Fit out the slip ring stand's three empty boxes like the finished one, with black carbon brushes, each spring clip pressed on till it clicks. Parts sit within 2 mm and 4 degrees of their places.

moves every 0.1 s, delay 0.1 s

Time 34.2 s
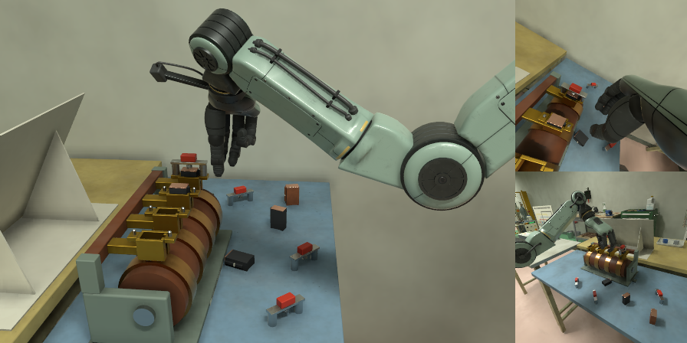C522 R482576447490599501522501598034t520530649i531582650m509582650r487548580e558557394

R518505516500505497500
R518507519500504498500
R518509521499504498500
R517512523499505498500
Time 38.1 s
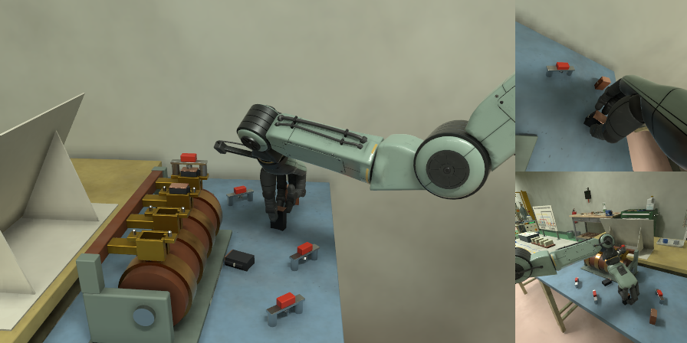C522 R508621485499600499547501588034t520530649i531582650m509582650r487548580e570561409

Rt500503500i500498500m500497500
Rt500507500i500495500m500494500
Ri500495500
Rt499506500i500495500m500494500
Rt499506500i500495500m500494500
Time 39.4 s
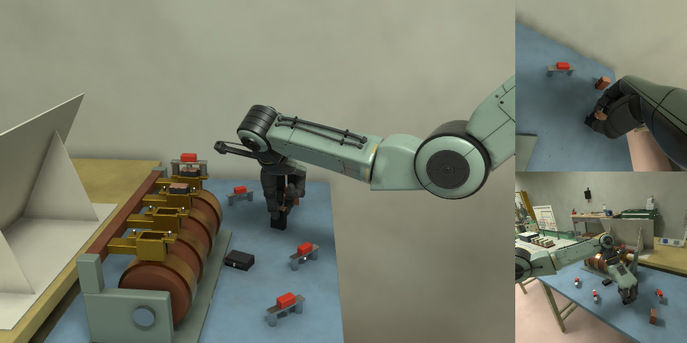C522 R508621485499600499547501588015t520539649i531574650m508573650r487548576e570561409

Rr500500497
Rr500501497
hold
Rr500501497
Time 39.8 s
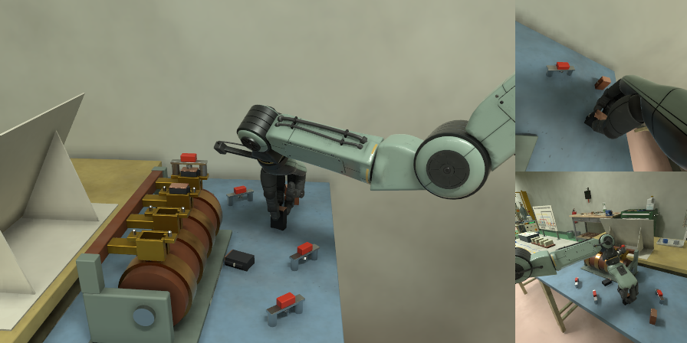C522 R508621485499600499547501588015t519539649i531573650m508573650r487549572e570561409

hold
R500498500r500501497
R500497500
R500495500
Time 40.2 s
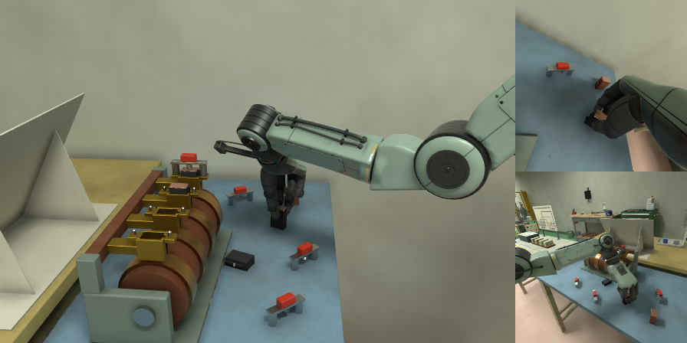C522 R508621485499600499547501588015t519539649i531573650m508573650r486550569e570561409

R500493500r500501499
R500494500
R500496500
hold
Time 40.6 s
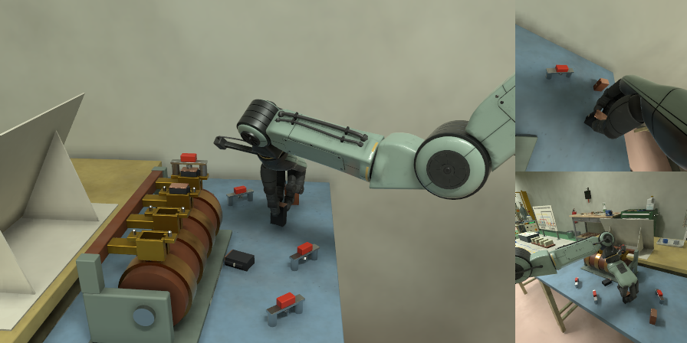C522 R508618485499600499547501588015t519539649i531573650m508573650r486551568e570561409

hold
R500499499
hold
hold
hold
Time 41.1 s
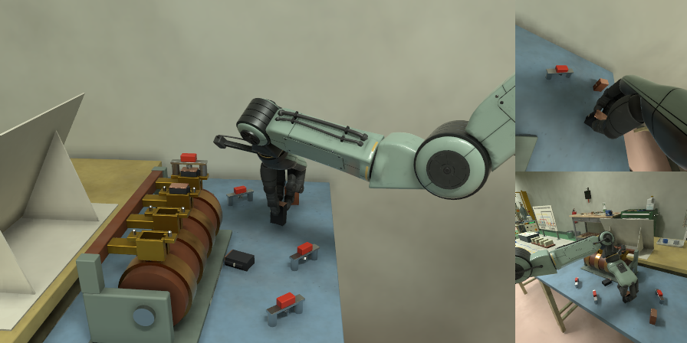C522 R508618484499600499547501588015t519539649i531573650m508573650r486551568e570561409

R500496500500499500500
R500492500500497500500
R500487499500496500500
R500484498500495500500
R500482497500493500500
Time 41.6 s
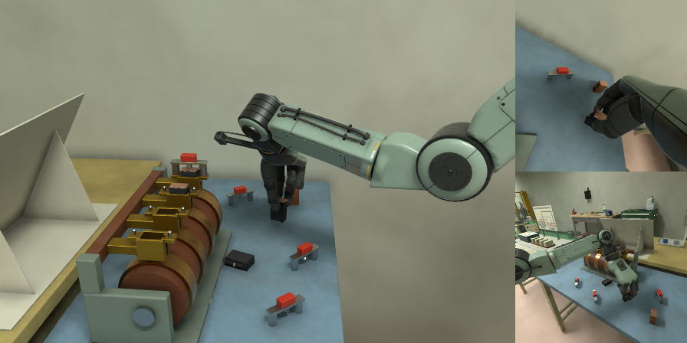C522 R508616484499600499545501589015t519539649i531573650m508573650r486551568e571562408

R500482496500491500500
R499483495500489500500
R499484494500488500500
R498485493500487500500
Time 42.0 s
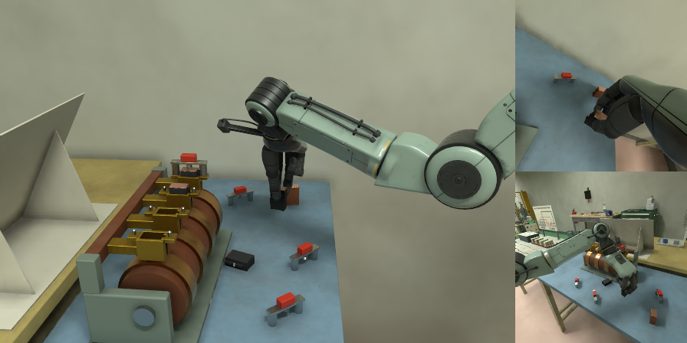C522 R507607482499600499531501595015t519539649i531573650m508573650r486551568e574564406

R498487492500486500500
R497487491500484500500
R496488490499484500500
R496488489499483500500
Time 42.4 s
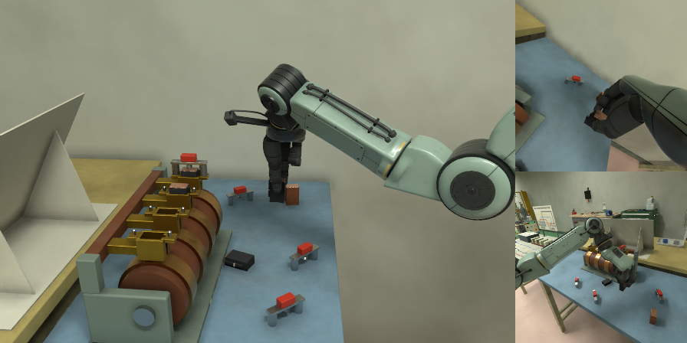C522 R506601479499600499510501600015t519539649i531573650m508573650r486551568e578567404

R496488489500482500500
R496490488500482500500
R495490487500482501500
R496490486499481501500
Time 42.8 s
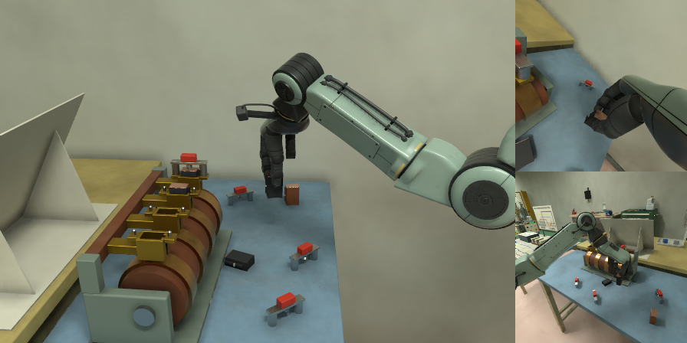C522 R504596474500600499483501598015t519539649i531573650m508573650r486551568e582569401

R496490486499481500500
R495491487500481500500
R494492486500481500500
R494492486499481500500
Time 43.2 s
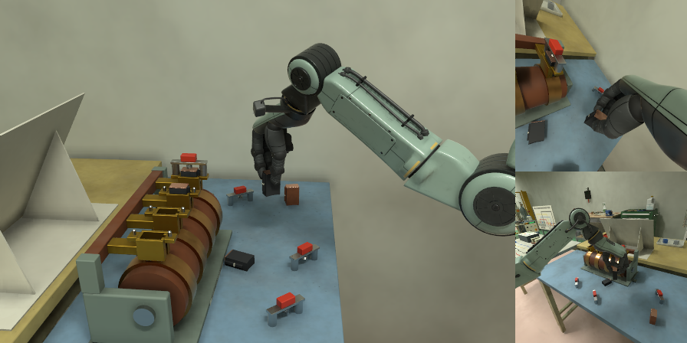C522 R503592468500600499458501591015t519539649i531573650m508573650r486551568e585571400

R495491486499481501500
R495491487500482501500
R495492487500483500500
R495492487499483500500
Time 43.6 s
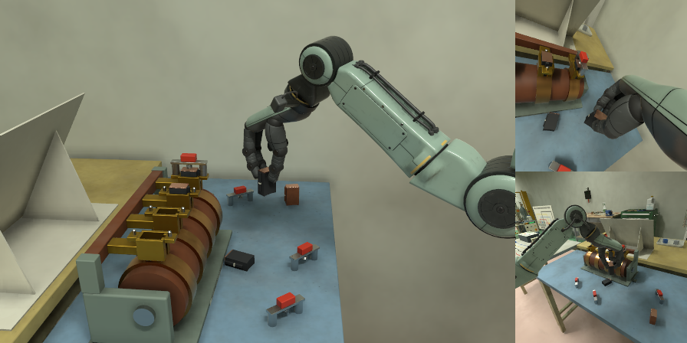C522 R500588461500600499431501573015t519539649i531573650m508573650r486551568e587572400

R494492487499483500500
R493492486499483500500
R493492486499483500500
R493492486500483500500
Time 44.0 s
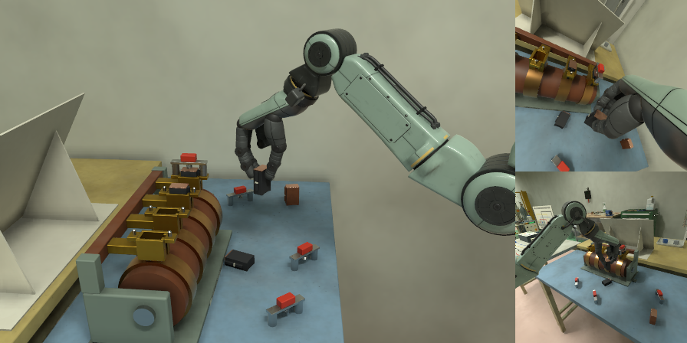C522 R498585456501600499416501555015t519539649i531573650m508573650r486551568e586571401

R493493486500483500500
R493493485499483500500
R493492485499483500500
R492491485499483500500
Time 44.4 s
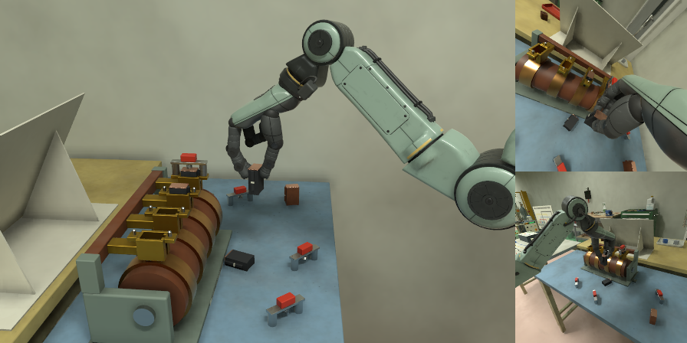C522 R495581448501600499404501528015t519539649i531573650m508573650r486551568e584570403

R492492485499483500500
R492492485499483501500
R491493484500483501500
R491493484500483500500
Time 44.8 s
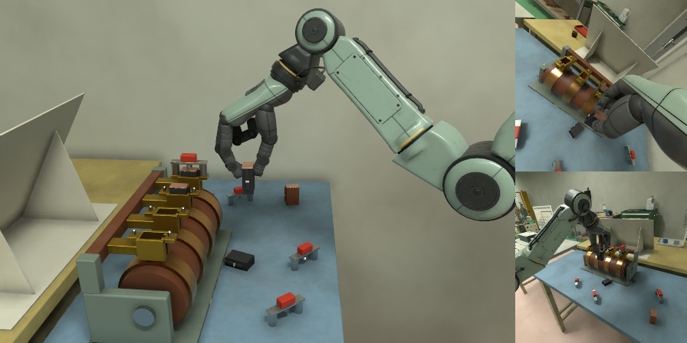C522 R492578442501600499400501505015t519539649i531573650m508573650r486551568e580568405

R490493484499484500500
R490494485499484500500
R490495485500483500500
R490496484500483500500
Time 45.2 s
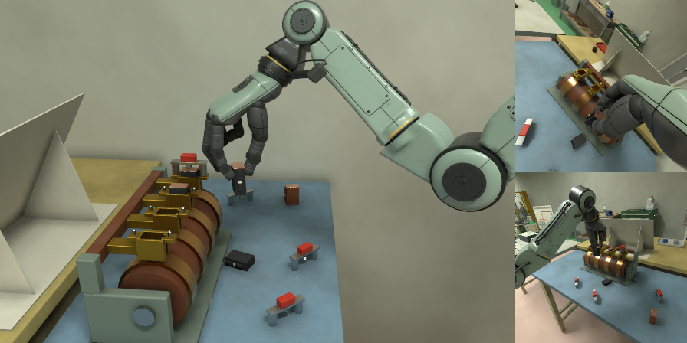C522 R487575434501600500403501476015t519539649i531573650m508573650r486551568e575564407

R489495484499483500500
R489496484499483500500
R489497485500483500500
R489498485500483500500
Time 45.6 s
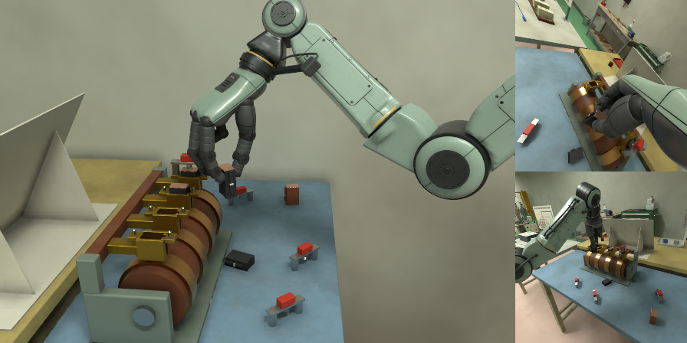C522 R483573427501600500413501452015t519539649i531573650m508573650r486551568e569560409

R488498485499483500500
R487499485499483500500
R486499484500483501500
R485499484500483501500
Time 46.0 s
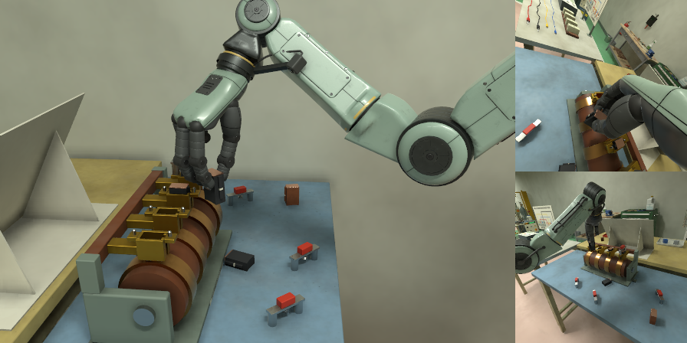C522 R478573420502600500428501430015t519539649i531573650m508573650r486551568e562555409

R484499485500483501500
R482498485500483501500
R481498484499483501500
R481499484499483501500
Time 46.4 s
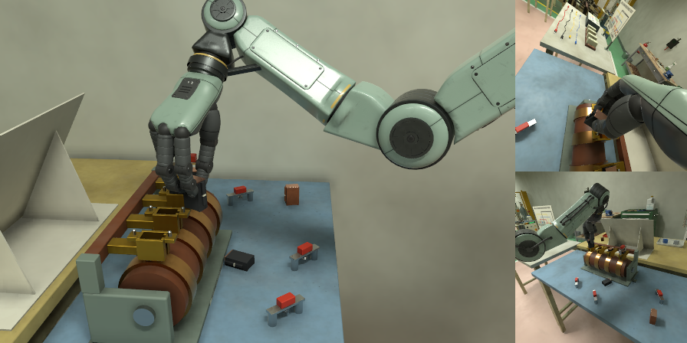C522 R471572413500600501449501414015t519539649i531573650m508573650r486551568e553548409

R482500486500484502500
R483499486500484502500
R484499486500485501500
R486501488500487500500
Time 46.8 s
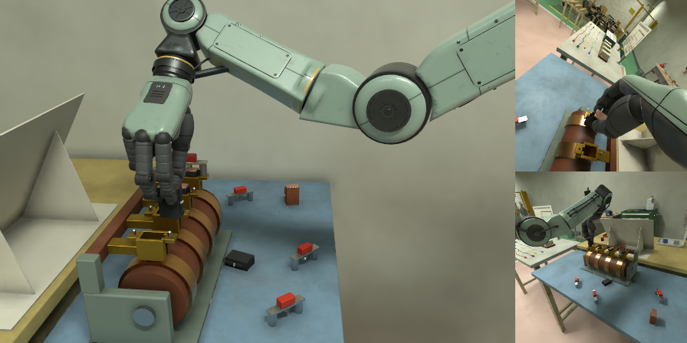C522 R463572407499600500473499404015t519539649i531573650m508573650r486551568e544538408

R489505491500490500500
R492506493500493501500
R495506496500495501500
R497503498
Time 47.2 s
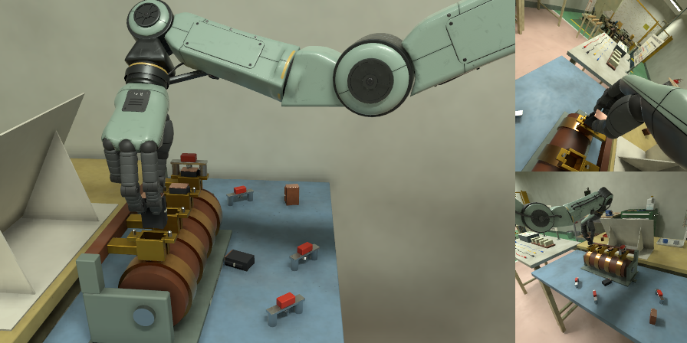C522 R458574402499600499488499401015t519539649i531573650m508573650r486551568e537528406

hold
R500499500
hold
hold
R500501500
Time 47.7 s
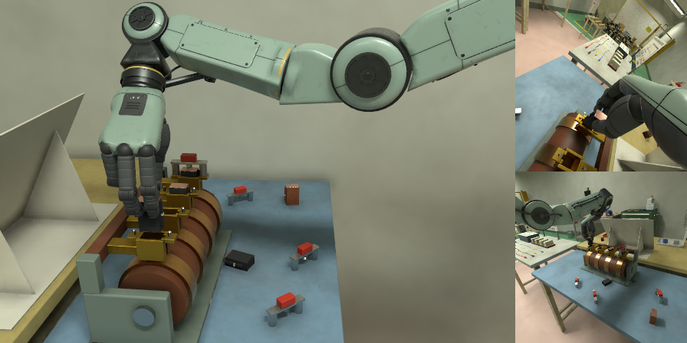C522 R457575402498600499491499400015t519539649i531573650m508573650r486551568e536527406

R500502500
R500503500
R500504500
R500504500
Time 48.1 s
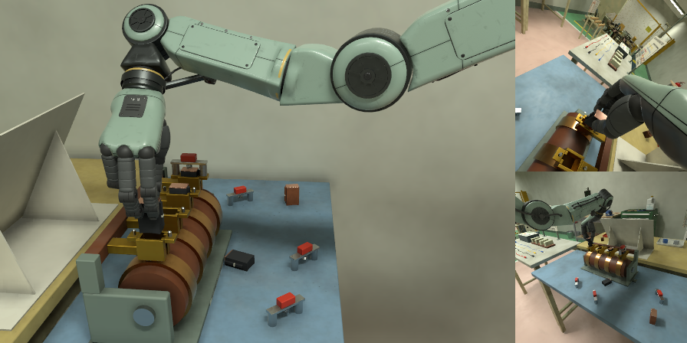C522 R457576402498600499491499400015t519539649i531573650m508573650r486551568e536527406

R500503500
hold
hold
hold
